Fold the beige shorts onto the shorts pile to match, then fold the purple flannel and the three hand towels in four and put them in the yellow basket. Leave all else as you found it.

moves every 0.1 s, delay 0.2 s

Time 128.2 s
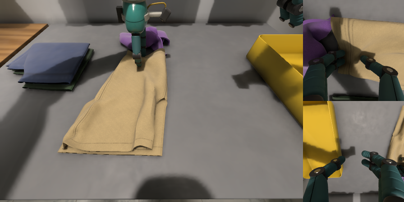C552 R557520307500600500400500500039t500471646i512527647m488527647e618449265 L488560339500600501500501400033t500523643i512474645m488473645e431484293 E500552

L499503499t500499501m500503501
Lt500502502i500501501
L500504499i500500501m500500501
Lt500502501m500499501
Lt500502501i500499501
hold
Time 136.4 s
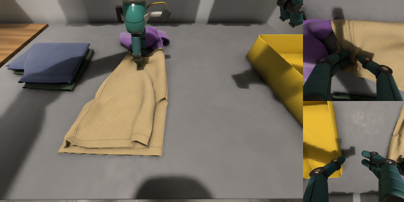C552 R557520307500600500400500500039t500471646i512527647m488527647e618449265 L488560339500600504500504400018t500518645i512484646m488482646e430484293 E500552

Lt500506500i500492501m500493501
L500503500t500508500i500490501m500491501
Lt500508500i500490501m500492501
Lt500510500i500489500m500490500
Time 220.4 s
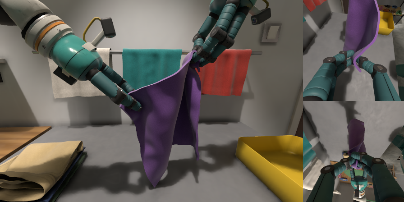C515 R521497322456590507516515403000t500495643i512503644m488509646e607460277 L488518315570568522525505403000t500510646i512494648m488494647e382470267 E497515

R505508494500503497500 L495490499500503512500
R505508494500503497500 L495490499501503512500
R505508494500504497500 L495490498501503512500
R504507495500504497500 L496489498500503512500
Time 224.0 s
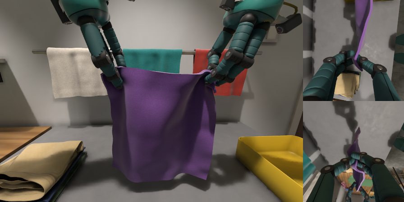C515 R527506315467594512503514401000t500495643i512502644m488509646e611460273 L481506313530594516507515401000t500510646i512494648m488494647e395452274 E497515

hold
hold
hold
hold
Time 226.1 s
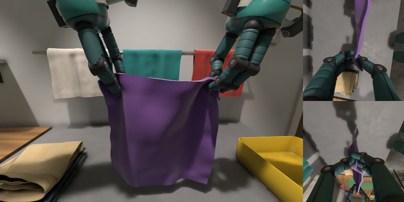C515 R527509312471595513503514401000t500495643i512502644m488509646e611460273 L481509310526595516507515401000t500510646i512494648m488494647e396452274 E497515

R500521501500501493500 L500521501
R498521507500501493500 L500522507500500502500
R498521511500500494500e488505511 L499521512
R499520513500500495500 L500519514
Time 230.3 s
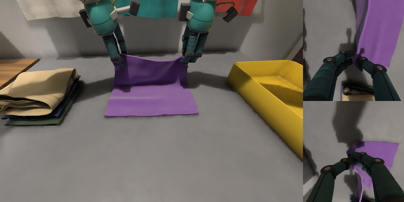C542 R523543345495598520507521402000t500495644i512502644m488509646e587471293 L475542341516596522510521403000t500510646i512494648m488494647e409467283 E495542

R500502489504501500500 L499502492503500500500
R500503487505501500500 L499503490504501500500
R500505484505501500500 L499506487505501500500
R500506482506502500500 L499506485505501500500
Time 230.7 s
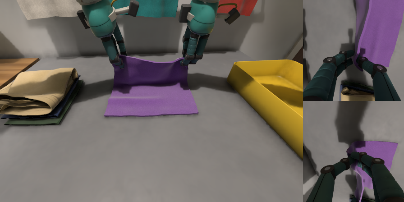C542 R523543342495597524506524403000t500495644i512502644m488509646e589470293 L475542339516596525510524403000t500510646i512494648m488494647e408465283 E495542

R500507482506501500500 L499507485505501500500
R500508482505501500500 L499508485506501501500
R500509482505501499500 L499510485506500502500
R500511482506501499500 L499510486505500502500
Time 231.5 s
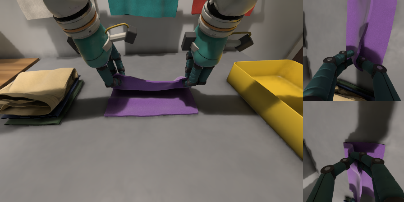C542 R523550327497591541504541409000t500495644i512502644m488509646e594475290 L474550326514591540507540408000t500509646i512494648m488494647e401469279 E495542

R500513485505500500500 L500512487504500502500
R500513486504500500500 L500513487504500502500
R500513488504500500500 L500512488504499501500
R500511490504500500500 L499511490504499501500
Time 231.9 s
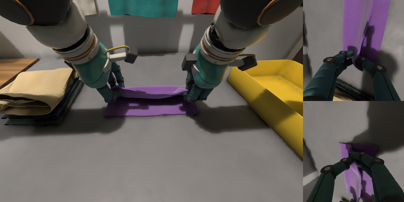C542 R523555321499588548503548412000t500495644i512501644m488509646e594480289 L474555320511587547507547412000t500509646i512494648m488494647e400474279 E495542

R500509492503500500500 L500509493503500501500
R499506495 L500506495502500501500
R500504497
L500501499
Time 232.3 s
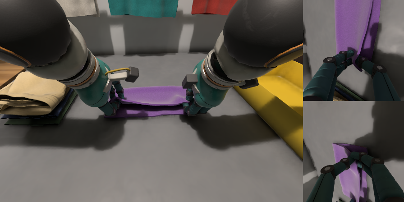C542 R523560316498585553503553415000t500494644i512501644m488509646e594485288 L474559316509585552506552415000t500509646i512494648m488494647e401479278 E495542

hold
hold
R500499500
Rt500506497i500500499m500493497 Lt500487494i500511495m500509496
R500498500t500495500i500510502m500503499 L499499500t500500498i500497498m500497498
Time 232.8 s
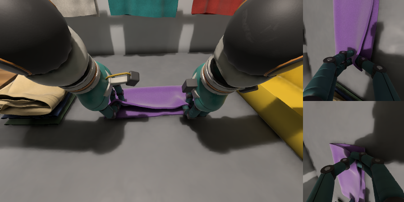C542 R523561315498585553503553415000t500494644i512501644m488509646e594486288 L474560316509584553506553415000t500509646i512494648m488494647e401480278 E495542

R501497499t500492502i500511503m500504501 L499498499t500501499i500497499m500498499
R502497496t500483502i500518503m500513501 L499498495t500510499i500488499m500489499
R503497492t500489502i500509502m500507501 L497498491t500506500i500494499m500494500
R506496486500501500500t500487501i500512501m500512501 L495497485t500512500i500488500m500488500
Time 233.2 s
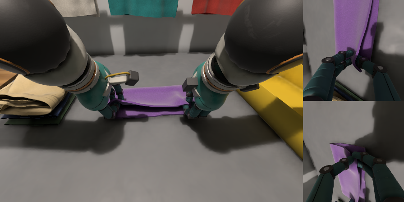C542 R523560315498585553503553415000t500493643i512505644m488510645e594485288 L474560315509584553506553415000t500510646i512492647m488492647e400480278 E495542

R509494481499501500500t500497500i500504500m500503500 L494494480t500504500i500496500m500496500
R510487482497502501500t500491500i500511500m500510500 L492488480t500510500i500489500m500489500
R508479487496503501500t500498500i500504500m500502500 L491482483t500503500i500496500m500496500
R505477493495505502500t500492500i500509500m500508500 L490479489499499499500t500511500i500489500m500489500
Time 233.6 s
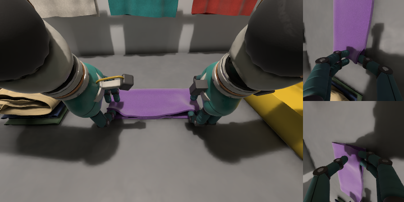C542 R525558309499585552502552415027t500477646i512520647m488522647e597485286 L472558309509584553506553415021t500520645i512482646m488482646e398479276 E495542

R502481497495506504500 L491481493498498498500t500508500e489481494
R501484500495508505500 L491483496497497497500e489482494
R501485500495511506500 L491485497496497496500
R499487500495512507500 L491486498495496495500
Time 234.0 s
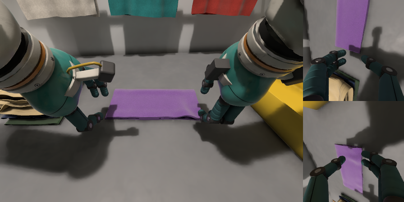C542 R528550305499588547496547412038t500472646i512527647m488527647e601479285 L468551304510585553508552415036t500527645i512474647m488474647e392473273 E495542

R498486502495511507500 L491484498496496495500
R499487503495511506500 L491486498496496495500
R499487503495512507500 L491486498495496495500
R498488503495512507500 L491487498495496495500
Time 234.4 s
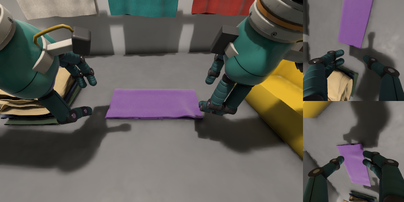C542 R528543305497591541477539411044t500469646i512530647m488530647e603475285 L464543302512587548516546413045t500532645i512470647m488470646e386466269 E495542

R497490504496511507500 L492488498495496495500
R496491506496511507500 L492489499495496495500
R496492507495511507500 L492489500496496495500
R494493509495511507500 L492489500496496495500
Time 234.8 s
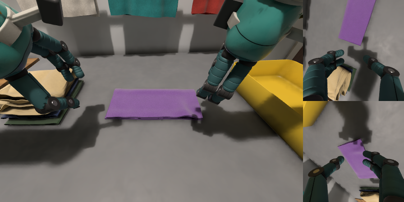C542 R527537307494594534456528415044t500469646i512530647m488530647e605473284 L460537301517589542526537411045t500532645i512470647m488470646e380461263 E495542

R494494509495512506500 L492490499495496495500
R493496509496510506500e497497502 L493493500496496496500
R493497509497508505500e497498502 L494495500497497496500
R495498508497507504500 L495496500497498497500
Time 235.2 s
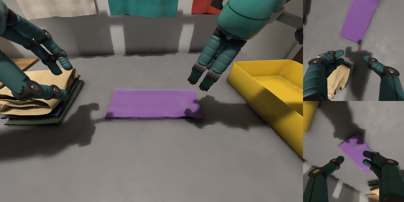C542 R524534310490595528439516423044t500469646i512530647m488530647e604473284 L456532301522590537534529410045t500532645i512470647m488470646e376457258 E495542

R497499505498505503500 L497497500498498498500
R498500502 L499498500
R499500501
hold
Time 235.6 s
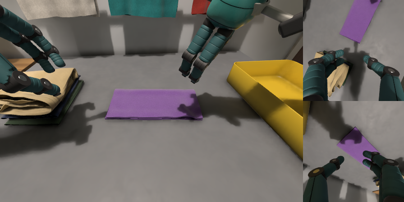C542 R522533313486596526430509429044t500469646i512530647m488530647e603473285 L454530301524591534539523411045t500532645i512470647m488470646e374455254 E495542

hold
R498500501499502500500
R495501502498504500500
R491501504497507500500
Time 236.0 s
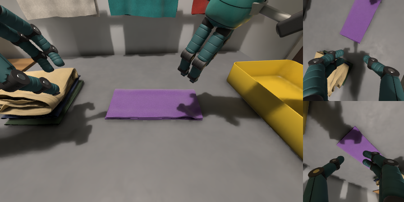C542 R522534314486596526430509429044t500469646i512530647m488530647e603473285 L454530301524591534539523411045t500532645i512470647m488470646e374455254 E495542

R489502505497509500500
R487504506496511500500
R485507507495512499500
R485508507495512499500
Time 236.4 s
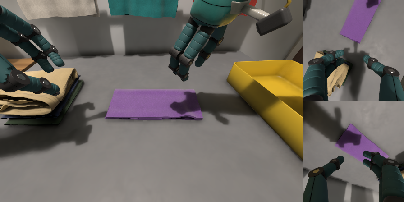C542 R517534316489597523422505438044t500469646i512530647m488530647e598474288 L454530301524591534539523411045t500532645i512470647m488470646e374455254 E495542

R486510506495513500500
R486512505495513500500
R487513505495512500500 L500500500
R488513506495512500500
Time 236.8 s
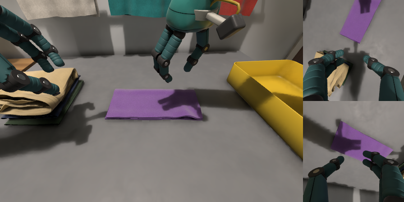C542 R512538318493598517412502452044t500469646i512530647m488530647e589477292 L454530301524591534539523411045t500532645i512470647m488470646e374455254 E495542

R488514505495513500500
R489514505495513500500
R490515504496513499500
R490518504496513499500
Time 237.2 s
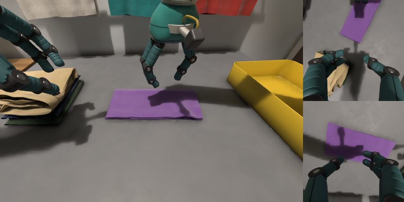C542 R506545320496600509404499472044t500469646i512530647m488530647e581482294 L454530301524591534539523411045t500532645i512470647m488470646e374455254 E495542

R491521503496512499500
R493522502497511499500
R494521502498510499500
R495516502498508499500
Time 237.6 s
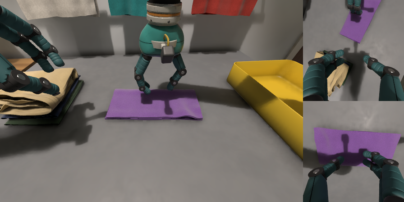C542 R502553322499600503400499491044t500469646i512530647m488530647e573487295 L454530301524591534539523411045t500532645i512470647m488470646e374455254 E495542

R497510501499505500500
R499505500
R500502500500501500500
hold
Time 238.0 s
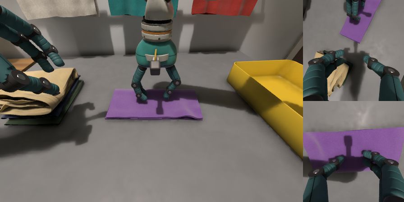C542 R500559322500600500400500502044t500469646i512530647m488530647e569491294 L454530301524591534539523411045t500532645i512470647m488470646e374455254 E495542

hold
R499501500
R498505499
R498510499
R498509499
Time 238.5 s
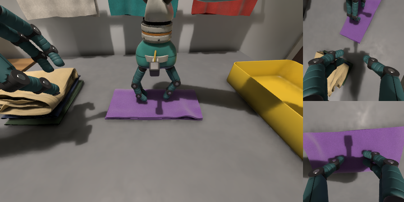C542 R500560322500600500400500502044t500469646i512530647m488530647e568492294 L454530301524591534539523411045t500532645i512470647m488470646e374455254 E495542

R499505500
R500504500
Rm500501500
hold
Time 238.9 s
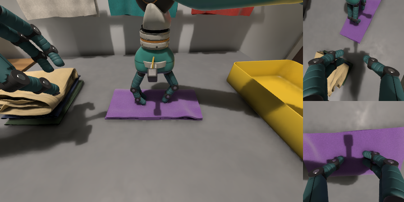C542 R499563322500600500400500502044t500468646i512530646m488530647e567493294 L454530301524591534539523411045t500532645i512470647m488470646e374455254 E495542

R501504500
Rt500501499
R500503500
Ri500502501
Rm500502500
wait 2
Ri500500501m500500501
Rt500506499i500495499m500496499
Rt500512498i500491498m500491499
R501503500t500515496i500488497m500489497
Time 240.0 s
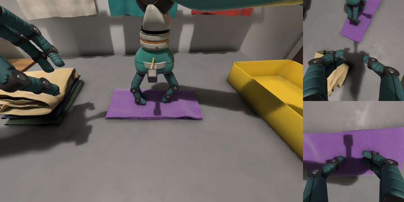C542 R499563322500600500400500502043t500469645i512529646m488529646e567493294 L454530301524591534539523411045t500532645i512470647m488470646e374455254 E495542

R501503500500500499500t500513497i500489498m500489498
Rt500510498i500491499m500491499
R501502500500500499500t500507499i500492499m500493499
R501503500t500506499i500493499m500493499
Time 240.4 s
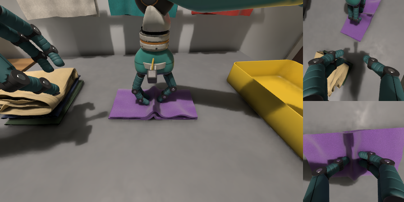C542 R499563322500600500400500502021t500482642i512519644m488520644e567493294 L454530301524591534539523411045t500532645i512470647m488470646e374455254 E495542

Rt500506499i500493499m500494499
R501503500t500506498i500493499m500494499
R501504500500500499500t500507498m500494499
hold
Rt500507498i500493498m500494499
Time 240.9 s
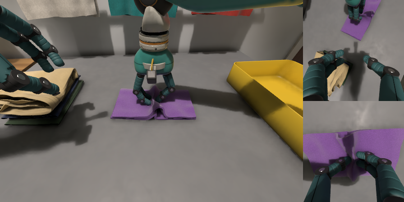C542 R499563322501600500400501502010t500487642i512514644m488514644e567494294 L454530301524591534539523411045t500532645i512470647m488470646e374455254 E495542

Rt500507498
Rt500508498m500494499
R502503500i500493498
Rt500508497i500492498m500493498
Rt500508497
hold
Rt500509497i500492498
Rm500493498
Rm500492498
Ri500491497
R500500500t500509496
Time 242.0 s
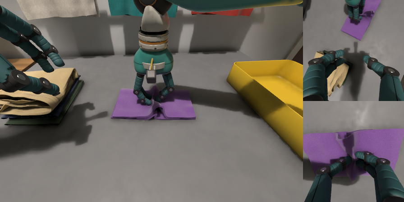C542 R499563322501600501400501502007t500488643i512512645m488512645e566493294 L454530301524591534539523411045t500532645i512470647m488470646e374455254 E495542

R501500500t500510496m500492497
R502499500m500492497
R502495500
R501491501i500492497
R501489501m500491497
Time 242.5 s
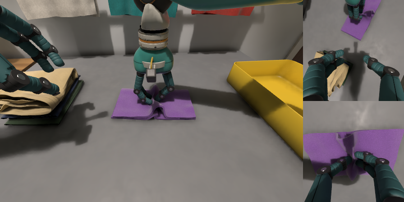C542 R499562322501600500400501502006t500488643i512511645m488512645e567493294 L454530301524591534539523411045t500532645i512470647m488470646e374455254 E495542

R501487500
R501487500499500500500t500510496i500492498
R500487500
R500487500
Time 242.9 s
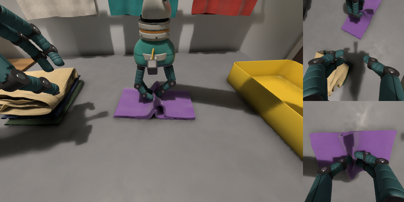C542 R499558322501600500400501502005t500489643i512510645m488511645e567491295 L454530301524591534539523411045t500532645i512470647m488470646e374455254 E495542

R500488500i500492497m500491497
R501489500
R501491500t500511496
R500494500t500511495
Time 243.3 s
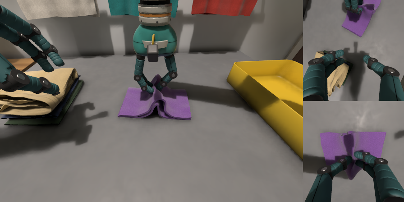C542 R499552322501600500400501502005t500489644i512509645m488511645e568488295 L454530301524591534539523411045t500532645i512470647m488470646e374455254 E495542

R500497500i500491497m500490496
Rt500512495
hold
R500500500
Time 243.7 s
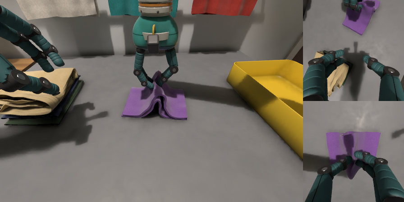C542 R499549322501600500400501502004t500489644i512509645m488511646e568486296 L454530301524591534539523411045t500532645i512470647m488470646e374455254 E495542

Ri500491496
R500497500
R500493500502500501500
R500487500504502501500
R500481500505503501500
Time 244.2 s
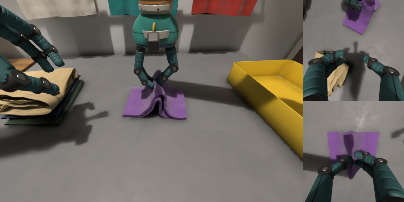C542 R500548322501600500400501502004t500489644i512509646m488511646e568486296 L454530301524591534539523411045t500532645i512470647m488470646e374455254 E495542

R501476500506503501500
R501475500507504501500
R501476500507505501500
R501479500507505501500
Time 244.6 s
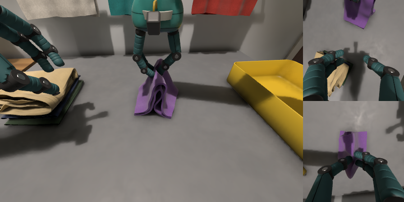C542 R500539322500600509400499506004t500489644i512509646m488511646e571483296 L454530301524591534539523411045t500532645i512470647m488470646e374455254 E495542

R501483500506507501500
R503485501504510502500
R506487502504511503500
R508488502504512503500e510493499
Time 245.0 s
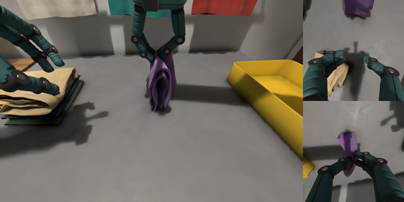C542 R500531323499598518401497514004t500489644i512509645m488510646e573478297 L454530301524591534539523411045t500532645i512470647m488470646e374455254 E495542

R510490502503512503500
R511490502503511503500m500490496
R512491502504512503500
R512492501504512503500
